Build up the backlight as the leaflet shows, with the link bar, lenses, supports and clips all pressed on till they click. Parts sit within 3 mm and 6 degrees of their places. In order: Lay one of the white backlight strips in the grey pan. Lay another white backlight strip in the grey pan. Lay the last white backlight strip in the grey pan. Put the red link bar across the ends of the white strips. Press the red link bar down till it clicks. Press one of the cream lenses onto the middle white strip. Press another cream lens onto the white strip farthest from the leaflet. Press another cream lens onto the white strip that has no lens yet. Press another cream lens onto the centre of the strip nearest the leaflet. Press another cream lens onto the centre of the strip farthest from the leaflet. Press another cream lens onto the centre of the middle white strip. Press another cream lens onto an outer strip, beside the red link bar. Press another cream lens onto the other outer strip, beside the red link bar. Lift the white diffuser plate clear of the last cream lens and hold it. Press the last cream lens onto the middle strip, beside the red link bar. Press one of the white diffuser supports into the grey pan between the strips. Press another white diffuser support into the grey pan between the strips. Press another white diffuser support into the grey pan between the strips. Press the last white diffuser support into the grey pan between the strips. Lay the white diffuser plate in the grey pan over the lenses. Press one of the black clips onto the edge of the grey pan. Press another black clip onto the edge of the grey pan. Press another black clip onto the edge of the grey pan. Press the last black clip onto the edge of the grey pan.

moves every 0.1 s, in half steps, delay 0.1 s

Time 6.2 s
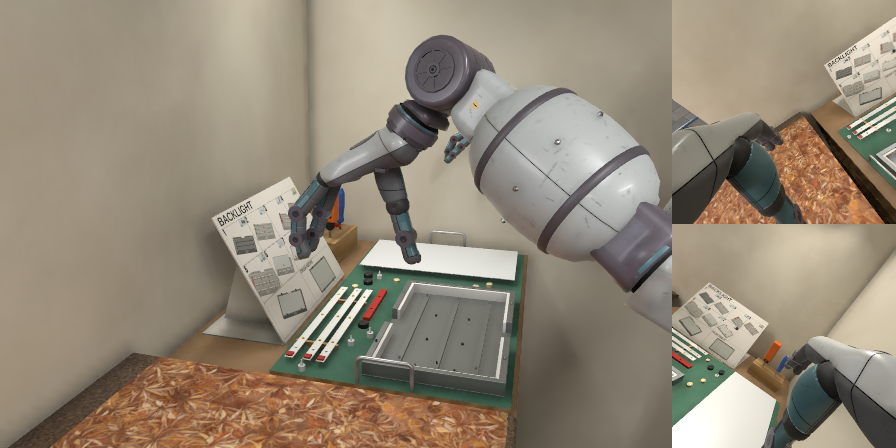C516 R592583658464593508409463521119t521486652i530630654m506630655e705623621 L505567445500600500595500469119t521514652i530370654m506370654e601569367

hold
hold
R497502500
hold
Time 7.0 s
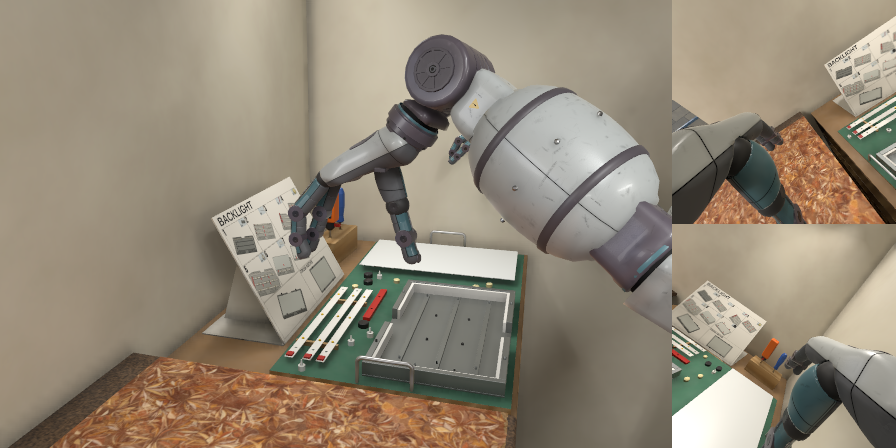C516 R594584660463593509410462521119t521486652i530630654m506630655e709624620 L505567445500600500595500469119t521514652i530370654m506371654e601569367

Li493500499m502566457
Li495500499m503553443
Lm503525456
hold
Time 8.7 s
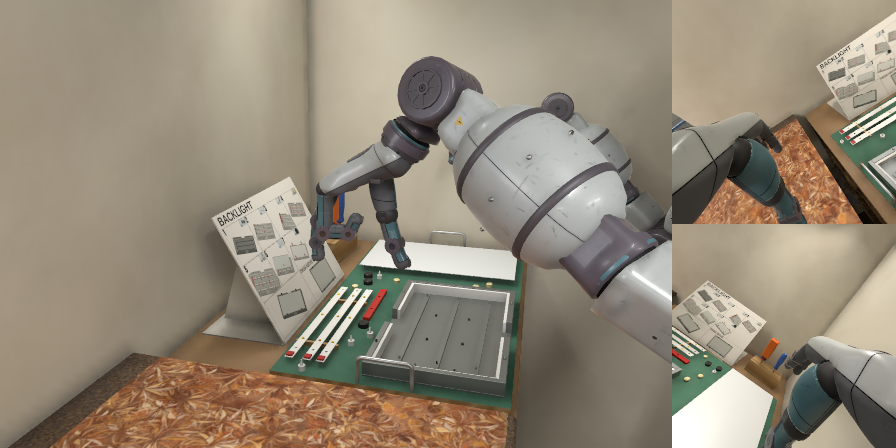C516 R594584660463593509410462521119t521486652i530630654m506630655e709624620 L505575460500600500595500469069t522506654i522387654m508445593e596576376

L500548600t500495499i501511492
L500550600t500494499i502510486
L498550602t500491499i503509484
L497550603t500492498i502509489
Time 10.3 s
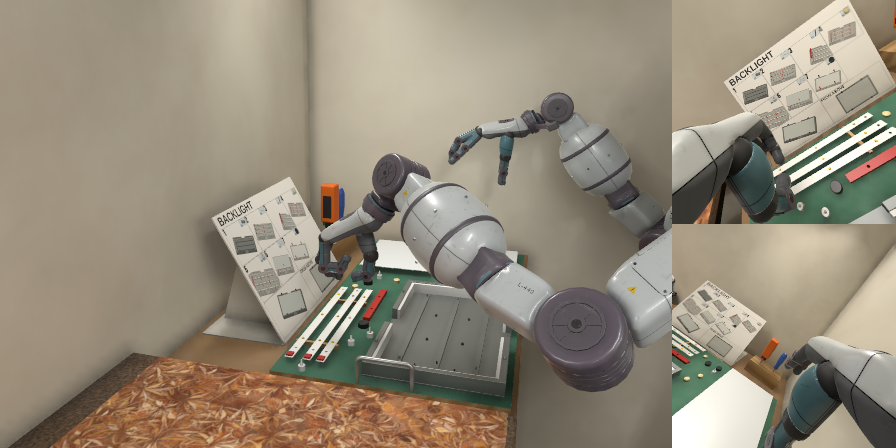C516 R594584660463593509410462521119t521486652i530630654m506630655e709624620 L503620544501600500595499469007t524462634i526424635m508445593e582600440

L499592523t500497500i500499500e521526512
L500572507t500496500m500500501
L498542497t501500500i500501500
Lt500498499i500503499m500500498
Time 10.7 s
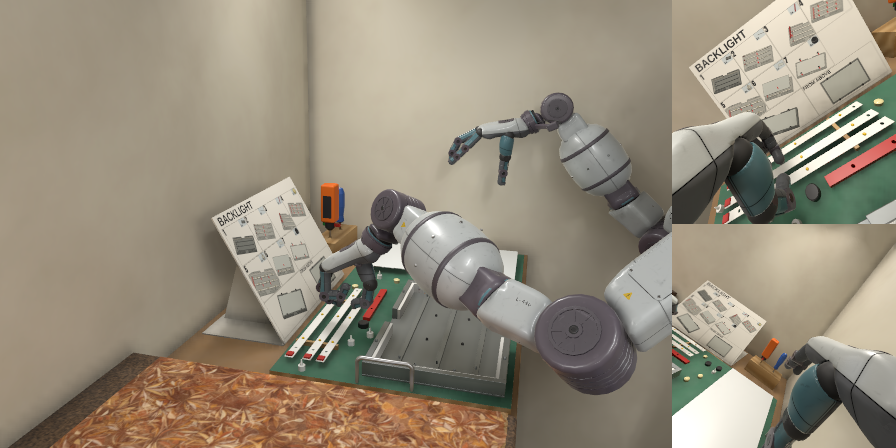C516 R594584660463593509410462521119t521486652i530630654m506630655e709624620 L503638551500600499595499469007t524462633i527424635m509446592e586605445

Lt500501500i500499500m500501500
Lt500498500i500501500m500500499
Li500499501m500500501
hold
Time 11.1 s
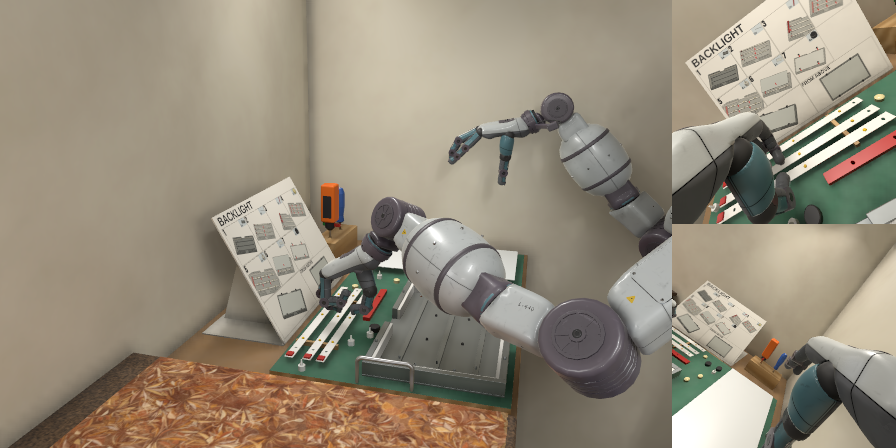C516 R594584660463593509410462521119t521486652i530630654m506630655e709624620 L502640551500600500595500469006t524461633i527424635m509446592e586606445

L503502505503500508500i500499500
L509506516506500523500
L513516518507500524500
L508526511505500514500
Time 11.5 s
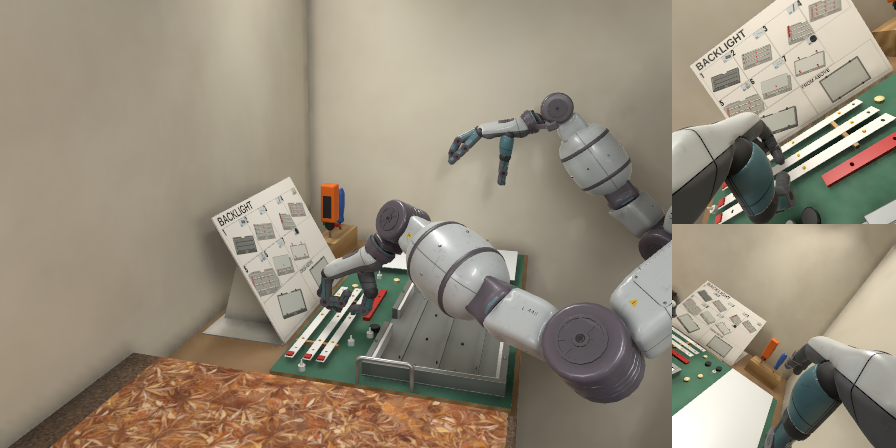C516 R594584660463593509410462521119t521486652i530630654m506630655e709624620 L503641552493600502595507469005t525460633i527424635m509446593e588608444

L501530504
L498528501
L499520498
L499512498
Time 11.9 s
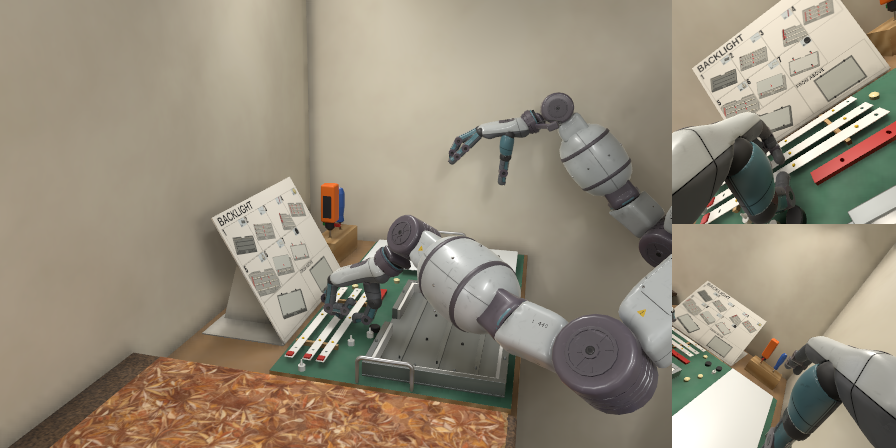C516 R594584660463593509410462521119t521486652i530630654m506630655e709624620 L503646554487599504594514469005t525460633i527424635m509446593e592611443

L503506498
R500500500 L508506497t500500501
L509504496499500496500
L508502497496500488500t499501501
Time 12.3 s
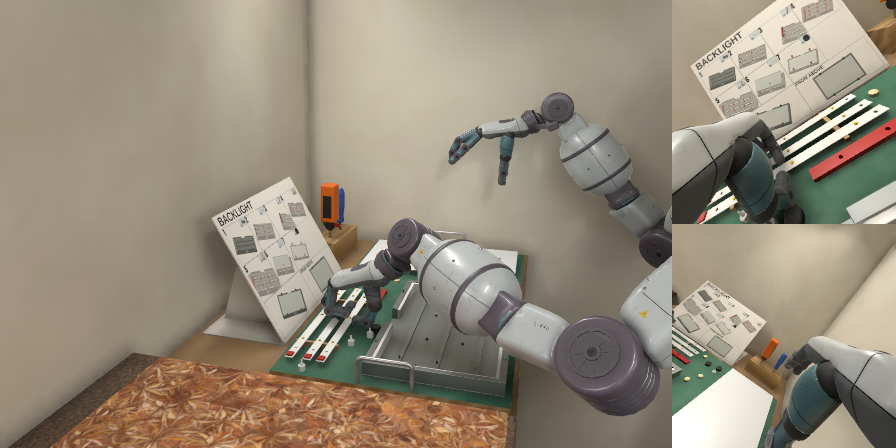C516 R594584660463593509410462521119t521486652i530630654m506630655e709624620 L504647554487599504594514469004t524459632i527424635m509446593e592612443

L504500499493500483500
L498498501493500483500
L497500502496500488500
Le491490504
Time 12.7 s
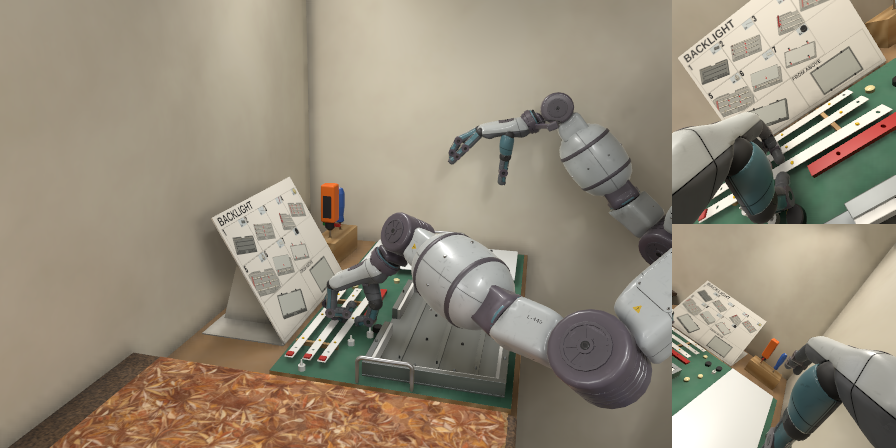C516 R594584660463593509410462521119t521486652i530630654m506630655e709624620 L505647553498600500595502469004t524460633i527424635m509446593e590610446

Li499499501
hold
hold
Lt500496500i500502501
Lt500495500i500504501
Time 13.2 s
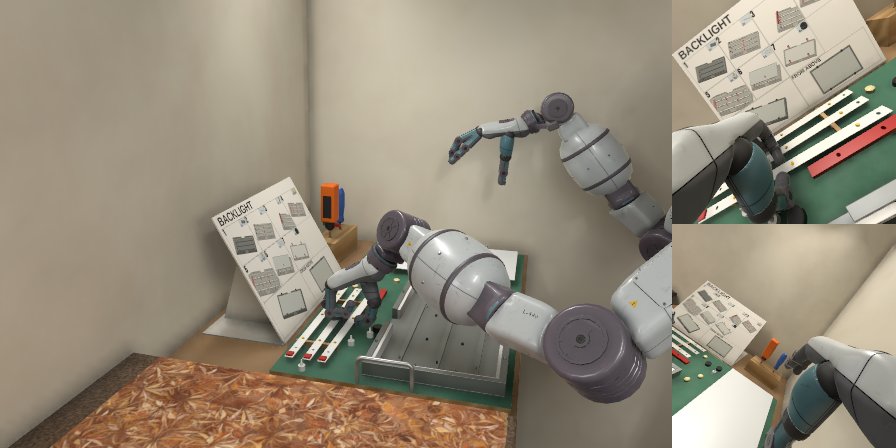C516 R594584660463593509410462521119t521486652i530630654m506630655e709624620 L505647553500600500595500469004t524460633i527424635m509446593e589608446

L500502500
Lt500501500i500501500
Lt501499499i501502499m500500499
Lt501498498i501503498m500500497
L500492500m500501496
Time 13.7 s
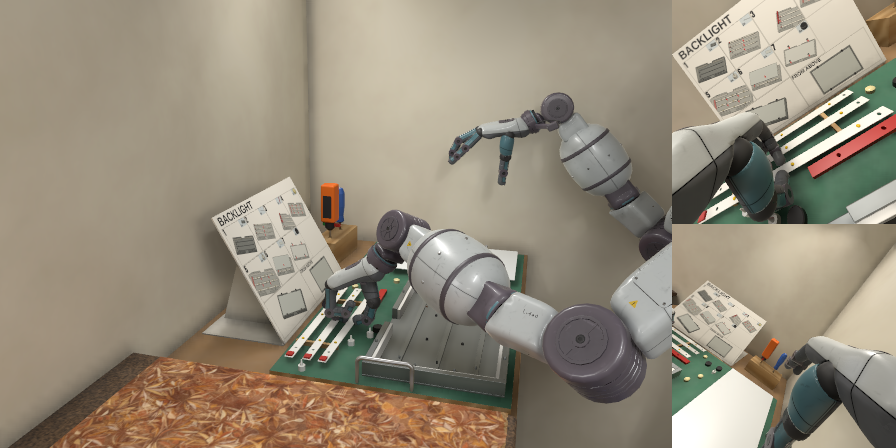C516 R594584660463593509410462521119t521486652i530630654m506630655e709624620 L505647553500600500595500469000t524457633i527427635m509446592e589608446

L501476502t500497499m500500496
L512456499m500500496
L534444493i500503499m500500497
L564454484m500500497
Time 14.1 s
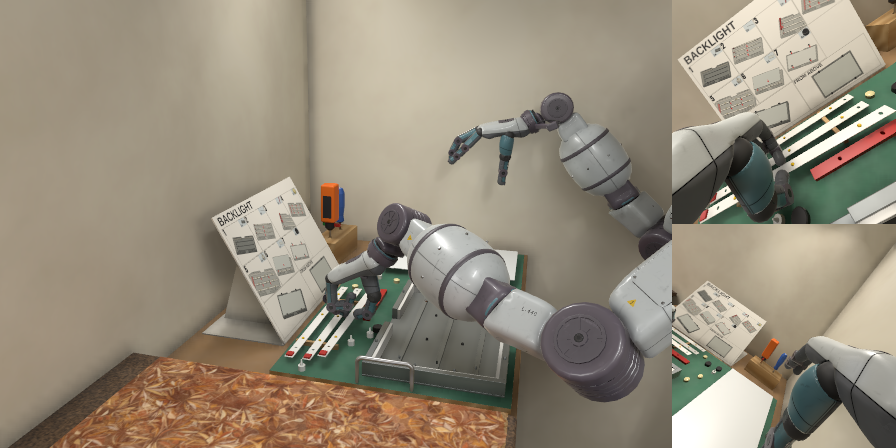C516 R594584660463593509410462521119t521486652i530630654m506630655e709624620 L506642553500600500595500469000t524457633i527427635m509446587e588608446

L590470478
L605488475e528524453
L608496473
L610500472
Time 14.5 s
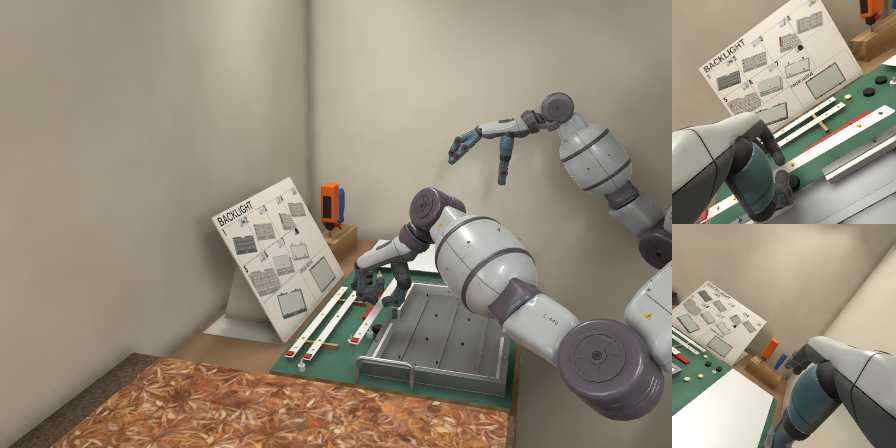C516 R594584660463593509410462521119t521486652i530630654m506630655e709624620 L523635549499600501595501469000t524457633i527427635m509446585e592611438

L610502472
L610502472e538522463
L610502472e536520465
L606504474e537520469
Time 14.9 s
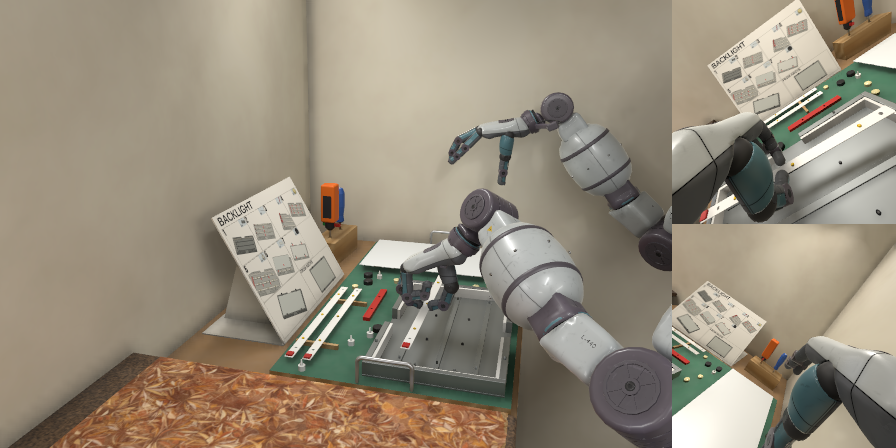C516 R594584660463593509410462521119t521486652i530630654m506630655e709624620 L547635543499600501595501469000t524457633i527427635m509446585e601617428

L605512475e540524474
L588518479e537520476
L566528486
L537522493
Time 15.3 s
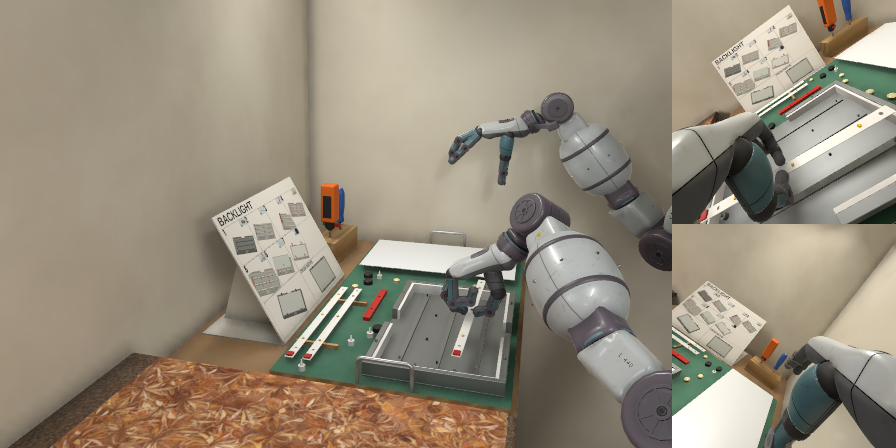C516 R594584660463593509410462521119t521486652i530630654m506630655e709624620 L568637538499600501595501469000t524457633i527427635m509446585e610622421

L515514497
hold
L500502500
hold
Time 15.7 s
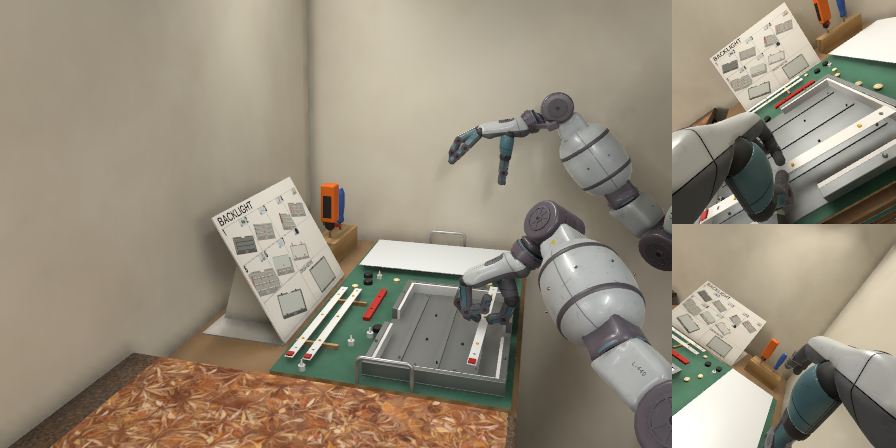C516 R594584660463593509410462521119t521486652i530630654m506630655e709624620 L573640537500600500595501469000t524457633i527427635m509446585e613623420

hold
L502516499497496500500
L500530500496492501500
L500530500
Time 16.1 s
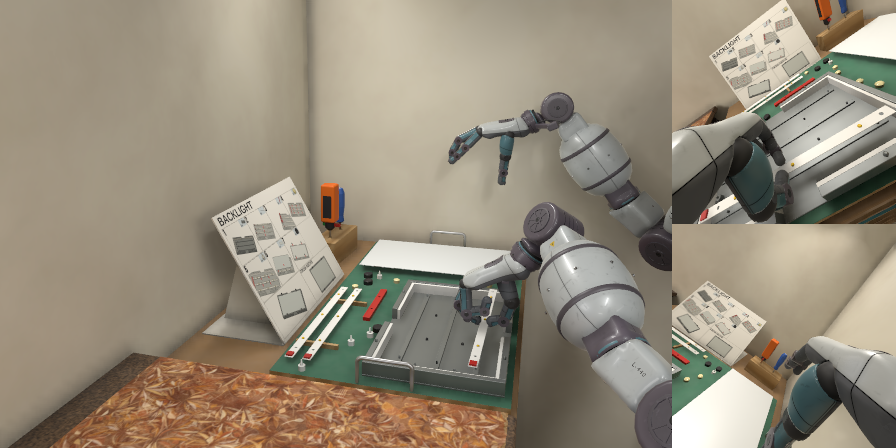C516 R594584660463593509410462521119t521486652i530630654m506630655e709624620 L573642537500600499596500471000t524457633i527427635m509446585e613624420

L500520500
L502516499
L502514499
L500510500
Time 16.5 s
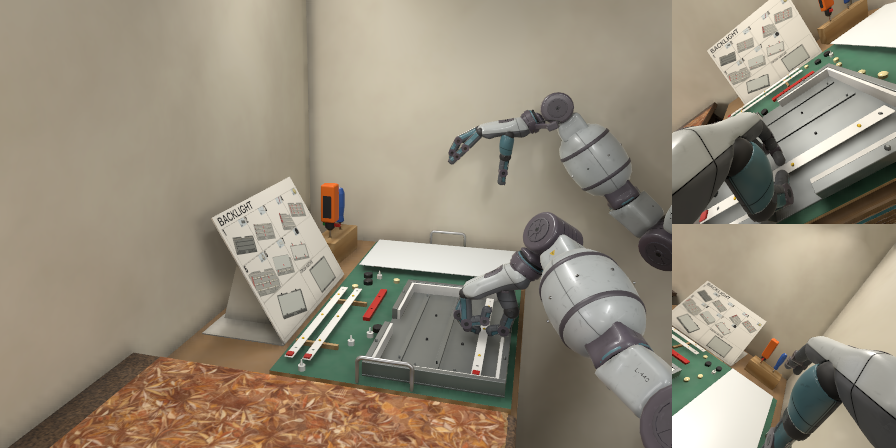C516 R594584660463593509410462521119t521486652i530630654m506630655e709624620 L573647537500600498596500473000t524457633i527427635m509446585e615625421

L500510500
hold
hold
hold
hold
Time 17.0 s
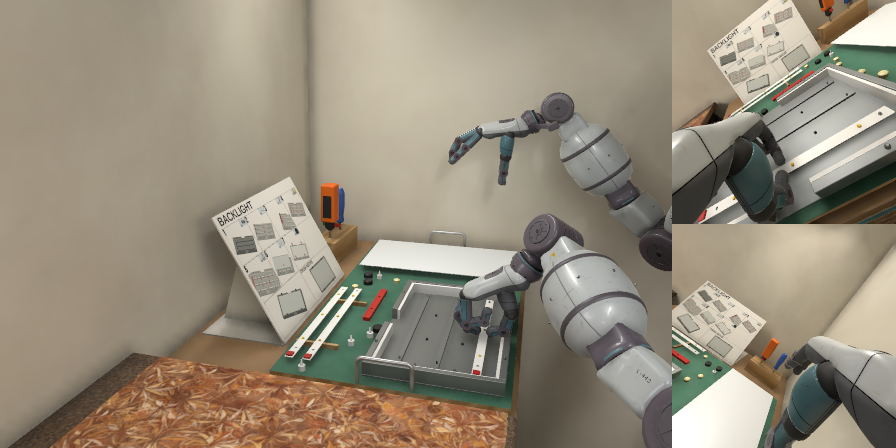C516 R594584660463593509410462521119t521486652i530630654m506630655e709624620 L573647537499600498596500473000t524457633i527427635m509446585e616625420

L500502500
L500496500
L500488500
L500482500
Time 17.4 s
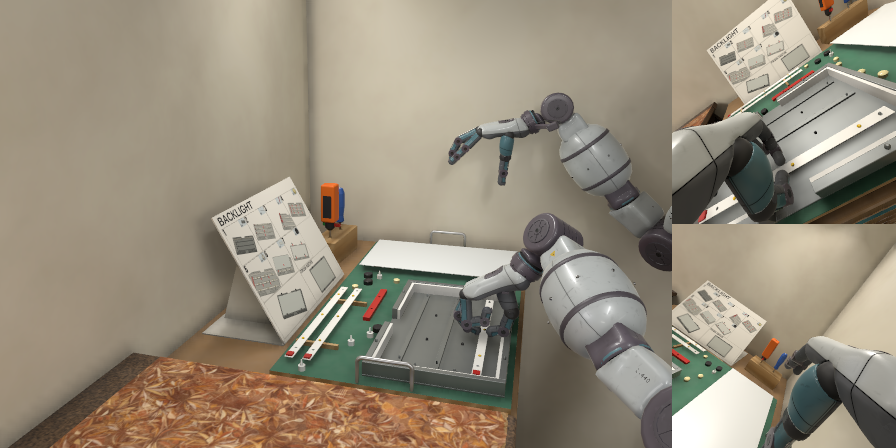C516 R594584660463593509410462521119t521486652i530630654m506630655e709624620 L573646537500600498596500473000t524457633i527427635m509446585e615625421

L500486500
Le493494497
hold
hold
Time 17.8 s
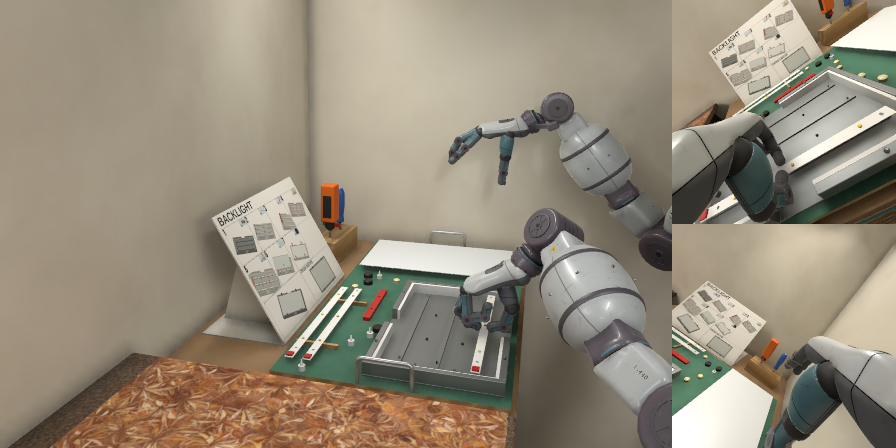C516 R594583660463593509410462521119t521486652i530630654m506630655e709624620 L573644537499600498596500473000t523457633i527427635m509446585e614625421

L500508500
L497512500500498500500
L497512500
L498512501
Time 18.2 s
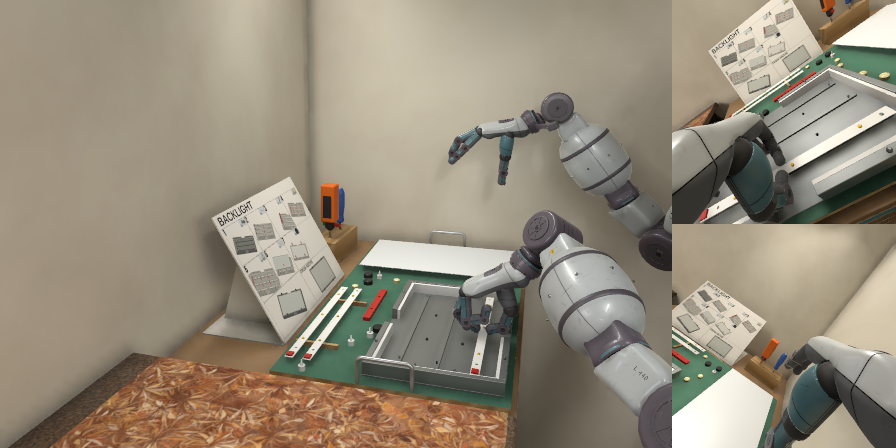C516 R594584660463593509410462521119t521486652i530630654m506630655e709624620 L572646537500600498596500473000t523457633i527427635m509446585e615625421

L500510500
L500508500
L500504500t502496499
hold
